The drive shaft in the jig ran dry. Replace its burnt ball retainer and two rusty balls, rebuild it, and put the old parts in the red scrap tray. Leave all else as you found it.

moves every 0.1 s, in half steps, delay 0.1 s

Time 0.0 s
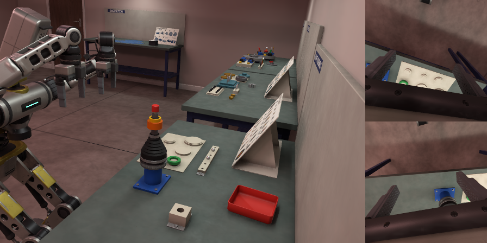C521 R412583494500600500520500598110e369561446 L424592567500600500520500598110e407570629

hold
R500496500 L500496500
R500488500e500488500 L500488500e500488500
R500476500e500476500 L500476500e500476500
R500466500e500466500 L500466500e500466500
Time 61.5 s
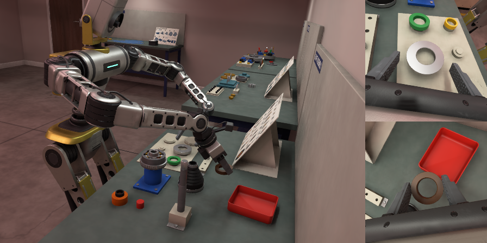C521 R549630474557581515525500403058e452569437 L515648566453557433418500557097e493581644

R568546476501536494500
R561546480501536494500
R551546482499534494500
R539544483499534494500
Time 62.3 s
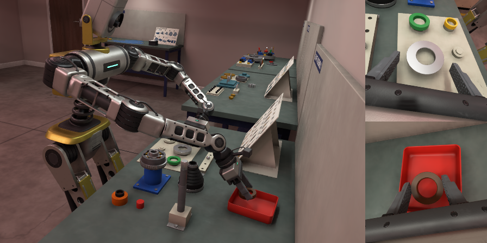C521 R569648466563576484475501403058e467581462 L515648566453557433418500557097e493581644

R500544500498504500500
R500534500
R500518500
R500506500
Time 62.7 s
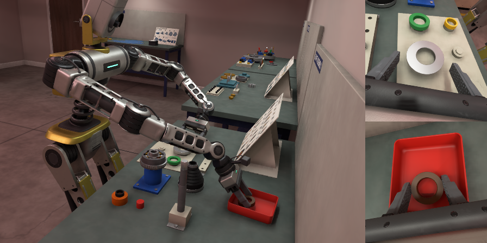C521 R569655466563576481472500404058e468586470 L515648566453557433418500557097e493581644

hold
hold
R500504500500500500514
R500504500500500500512
hold
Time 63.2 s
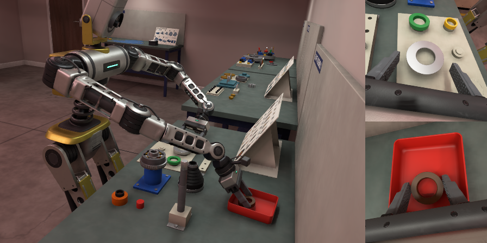C521 R569656466563576481472500404072e469586471 L515648566453557433418500557097e493581644

hold
hold
hold
R500486500
R500464500
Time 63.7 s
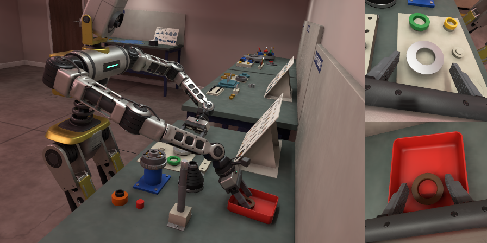C521 R569656466563576481472500404070e469587471 L515648566453557433418500557097e493581644

R498450498500496502480
R493448504501488506500
R481450508502480510500 L495494489503498497464
R464452514503472512500e481458435 L486484466507494494500
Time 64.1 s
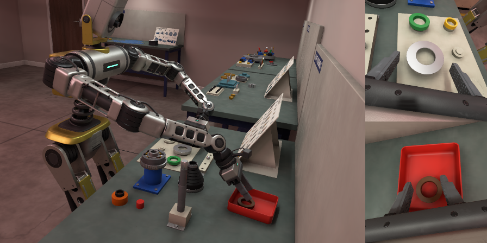C521 R569647467562577484476500403050e467581463 L515648566453557433418500557097e493581644

R446450516503468514500e471456427 L477472444513490493500
R428450518502468516500 L469464429518488490500
R418450519502468516500 L466458422520486489500
R409452517501470514500 L465456418520484489500e531464474
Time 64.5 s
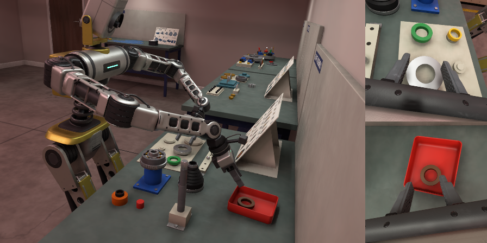C521 R558636470556583498497499400050e461572447 L510643555461566435414500552061e494577644

R406456509499472515500 L467456417520484489500
R402460504499472515500 L467456417521484491500
R402464500499472513500 L465458418521484491500
R400466494497472513500 L465458418523484491500
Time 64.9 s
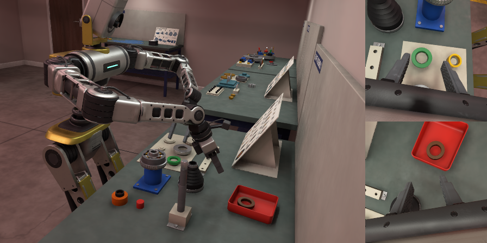C521 R538626472547588509519500402050e449565434 L502633537474578443409500542061e503569636

R399466488497474513500 L465460420525484492500
R399470482497476513500 L465460420525482492500
R402474475496476511500e428478465 L465460418525480492500
R403478469494474512500 L465462420527480494500
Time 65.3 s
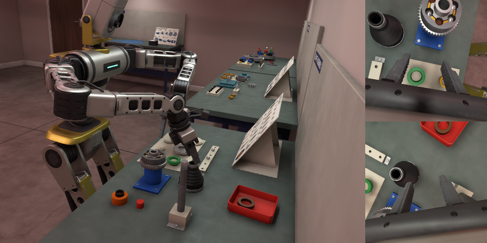C521 R516619470537592515538500407050e434560424 L494624519485588455405500531061e513561614

R403482463494476512500 L466468424529480493500
R404486456496476511500 L468476431530480495500
R412486455496478509500 L472482441530480495500
R422490454496480509500 L477492452530480497500e467472391
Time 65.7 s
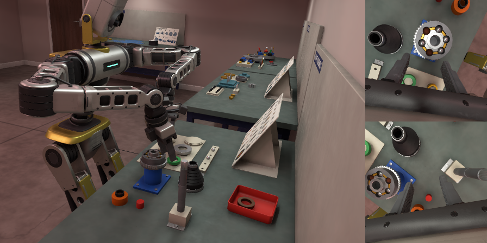C521 R495614463527595517554500416050e416557419 L487617503495596474401500516061e513552584

R438494461495484507500 L480502466528482498500
R456496469497488505500 L487512480526484498500
R473496482497494505500 L494520493518488500500
R488500492498498502500 L498528498510494500500
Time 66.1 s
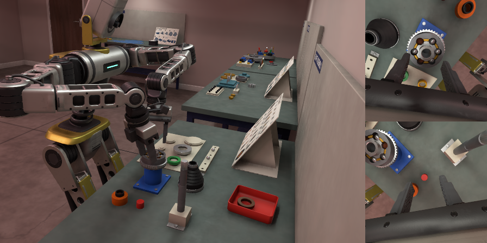C521 R481612454521596517564500423050e402558417 L483617495500600495400500503061e506548564

R500500498 L500524500504498499500
hold
hold
L500500500
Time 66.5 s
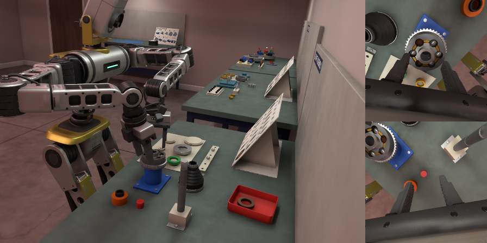C521 R479612453520597517565500424050e401558417 L482622495500600500400500500061e505550561

hold
L500508500
L502524500
L502534500
L500534500
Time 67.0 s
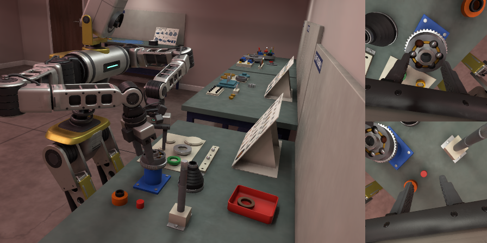C521 R479612453520597517565500424050e401558417 L483624494500600500400500500061e505551561

L500524500
hold
hold
L500500502500500500460
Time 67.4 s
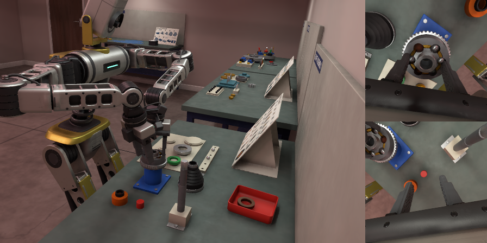C521 R479612453520597517565500424050e401558417 L483629494500600500400500500061e505554560

L500500502500500500460
L500500500500500500460
L500500500500500500490
L500500500500500500490
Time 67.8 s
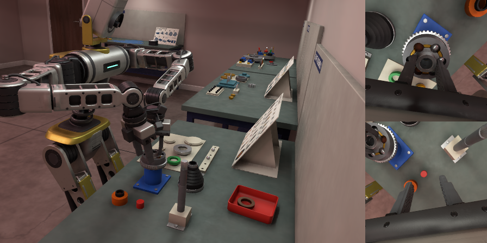C521 R479612453520597517565500424050e401558417 L483629495500600500400500500036e505554560

L500500500500500500490
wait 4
L500474500
L500450500
L500442500
L500450500
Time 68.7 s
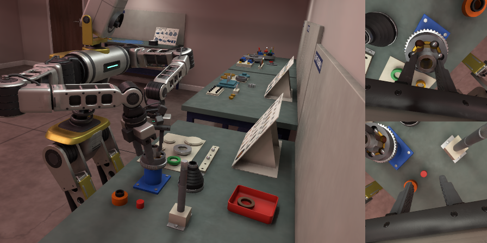C521 R479612453520597517565500424050e401558417 L483623495500600500400500500036e505551561

L500468498
L500488500
L500498500
hold
L501498504
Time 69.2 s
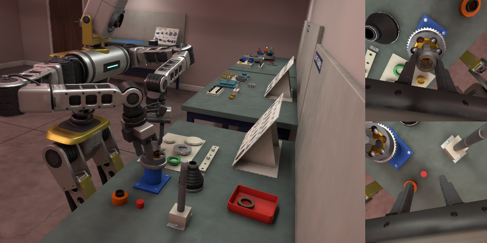C521 R479612453520597517565500424050e401558417 L483617495500600500400500500036e505548562

L505492523
L513486546
L518480572
R501500506500498502500 L522478587
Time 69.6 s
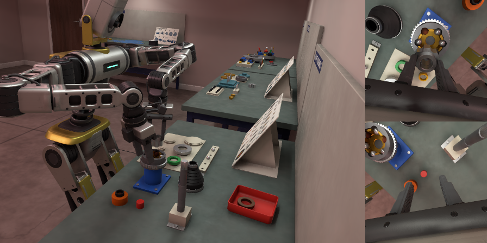C521 R479612453520597517565500424050e401558417 L485615502500600500400500500036e507547567

R507500529497492503500 L523476593
R515502556495486505500e556488504 L525474593
R521502581494480508500 L526474595
R526502597492476508500 L525476593
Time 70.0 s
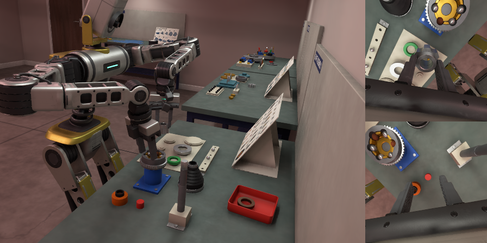C521 R482613462516597516570500429050e408557418 L490610522500600499400500500036e512543587

R528506602490474509500 L524478585
R528510602488472509500 L519480574e490488580
R527516599487468507500 L512484555
R525524591487468507500 L508488537
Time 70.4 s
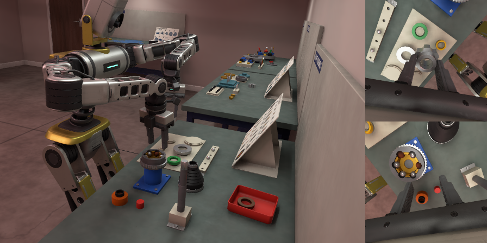C521 R488614484506599510583500445050e432555424 L495606539500600500400500500036e511541607

R520536569487470507500e588500562 L506494519
R512544544487472505500e563508549
R505542521492480502500e533518527 L500498500
R499538506498490500500e513518513
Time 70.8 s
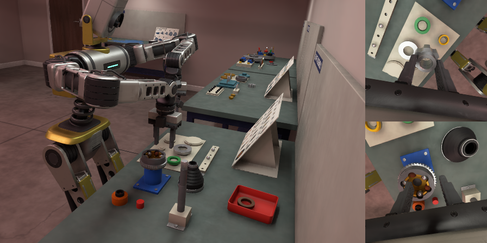C521 R492622497500600501593500464050e452555436 L496605543500600500400500500036e510540613

R500524500500498500500
R502506500500500500500
hold
hold
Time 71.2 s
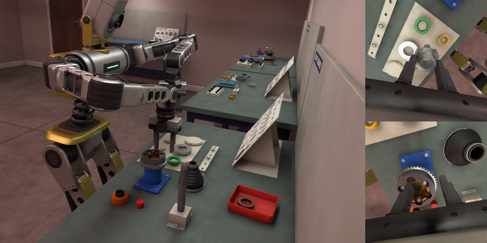C521 R492626497500600500594500466050e454558438 L496605543500600500400500500036e510540613

R498512500
R498524500
R498522498
R500514498
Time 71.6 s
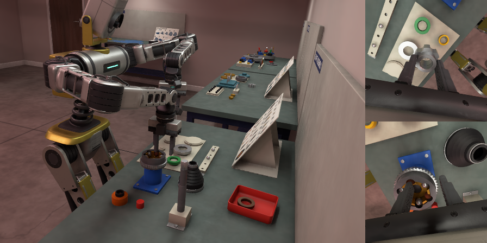C521 R492629497500600500594500466050e454559438 L496605543500600500400500500036e510540613

R499508494
R496504493
R495504489
R495502489
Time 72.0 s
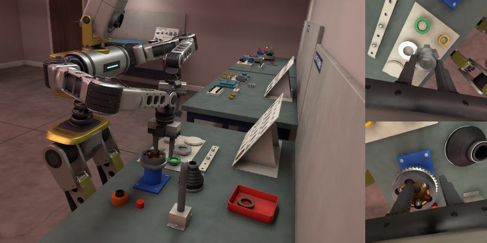C521 R491630496500600500594500466050e453560437 L496605543500600500400500500036e510540613

R498492492
R495482495500500500471
R469484497
R446494496500508500500
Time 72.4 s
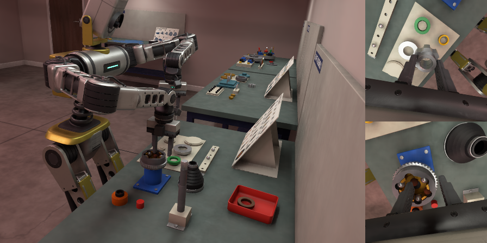C521 R490628495500600500594500466032e451559436 L496605543500600500400500500036e510540613

R458500495500544500500
R485500497498582500500
R498500500498600500500e502500502
R500500502500604500500
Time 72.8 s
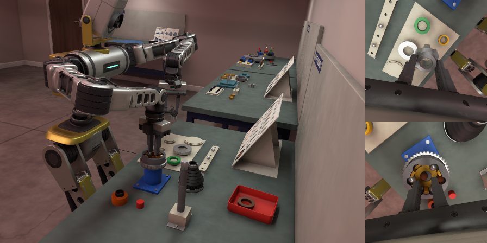C521 R483628494500600500573500431021e448559433 L496605542500600500400500500036e510540613

R500500500502604500500
R500500500500606500500
R500500500500606500500e500502500
R500500500500596500500
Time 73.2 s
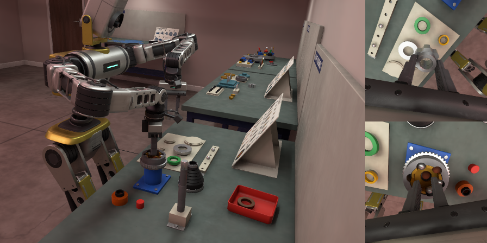C521 R483628494500600500502500400021e447561432 L496605542500600500400500500036e510540613

R500506500500560500500
R500510500500522500500
R500508500
hold
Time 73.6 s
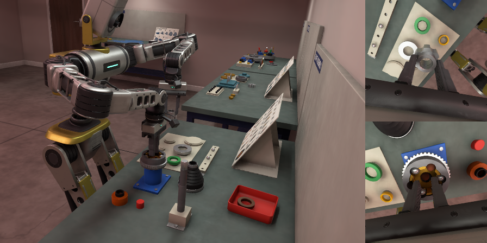C521 R483629494500600500466500406021e447561432 L496605543500600500400500500036e510540613

hold
hold
R502502502
R503504505
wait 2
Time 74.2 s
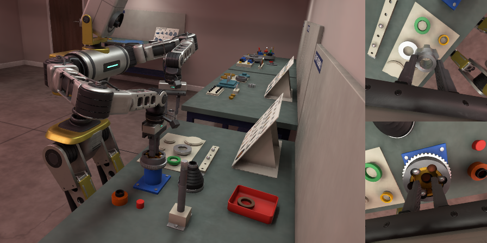C521 R483630495500600500466500406021e448562433 L496605542500600500400500500036e510540612

hold
R500502500
R500506498
R500510498
R500512500
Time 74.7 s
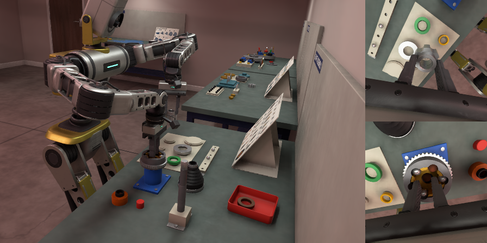C521 R483631495500600500466500406021e448562433 L496605543500600500400500500036e510540613

R500514502
R500512500
R500510500
R500508500
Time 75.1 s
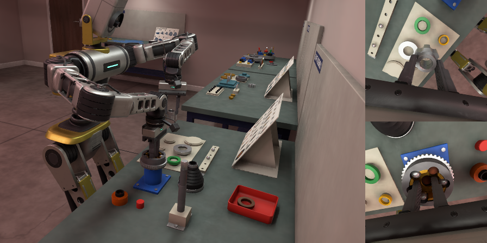C521 R483633495500600500466500406021e448564433 L496605543500600500400500500036e510540613

hold
hold
R498500500500500500493
hold
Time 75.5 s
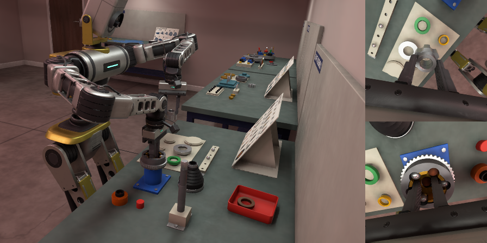C521 R483634495500600500466500406021e448564433 L496605543500600500400500500036e510540613

R500500500
hold
hold
R500490500
R500482500
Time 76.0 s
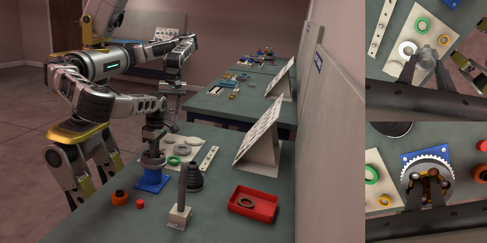C521 R483634495500600500466500406016e448564433 L496605543500600500400500500036e510540613

R500474500
R498470500
R500464500
R500460500
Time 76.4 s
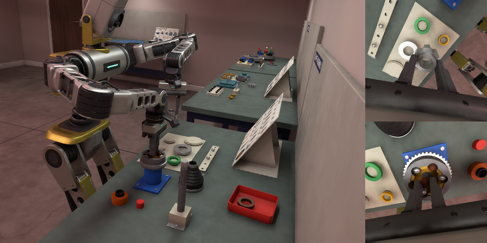C521 R483628495500600500466500406016e448562433 L496605543500600500400500500036e510540613

R498474500
hold
hold
hold
R528496489497500495500
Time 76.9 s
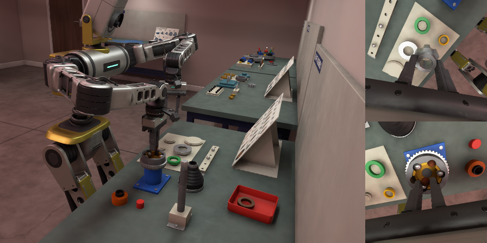C521 R483624495500600500466500406016e448559433 L496605542500600500400500500036e510540613

R559492480495500487500e508488506
R584490473494498481500e510486508
R597494467493498479500e512494509
R603500464493498477500e515500513
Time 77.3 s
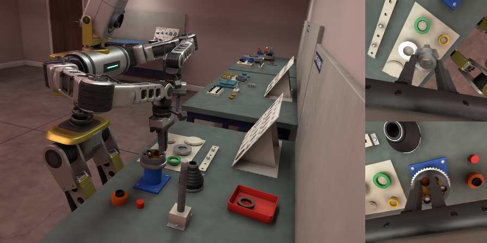C521 R494623491508600497467500406016e449558434 L496605543500600500400500500036e510540613

R605508464492498475500e518506514
R606512463492500475500e521510518
R606516463492500475500e523512519
R605522466492498475500
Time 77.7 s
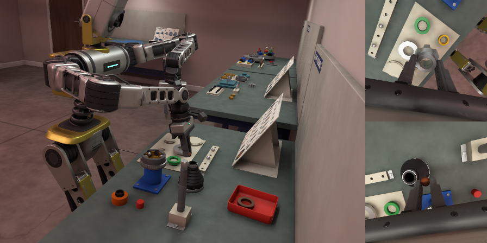C521 R517624483525596491467500405016e453558437 L496605542500600500400500500036e510540612

R603526466492498475500
R601532467492498473500
R601534467492498473500
R600538469491498471500
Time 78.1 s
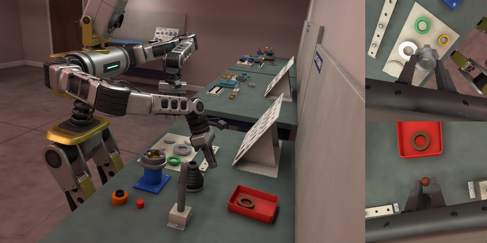C521 R539629475542590486469500405016e458564443 L496605542500600500400500500036e510540613

R596542470491498469500
R588548472490498467500e522542544
R577548476490498465500
R552544486491498469500
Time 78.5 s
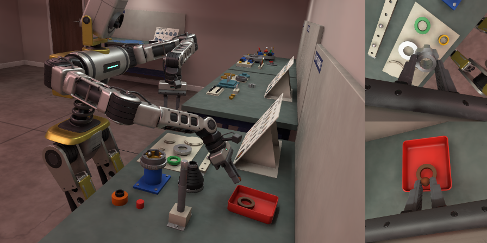C521 R560638468560578481470500405016e464572452 L496605542500600500400500500036e510540613

R527542494492498475500
R510544498496498484500
R500546500499500494500
R498534502
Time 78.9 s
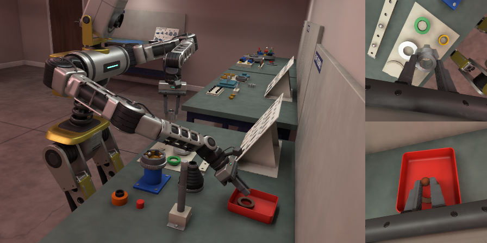C521 R567648466573565478471500404016e465582458 L496605542500600500400500500036e510540613

R500518502
R500506500
hold
hold
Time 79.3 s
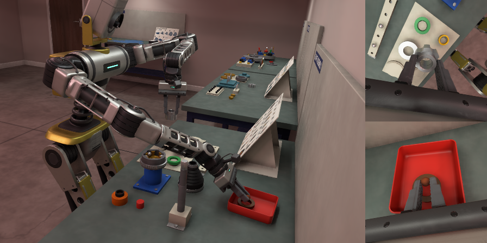C521 R567652466573564477471500404016e465585460 L496605542500600500400500500036e510540613

hold
R500500500500500500510
hold
hold
hold
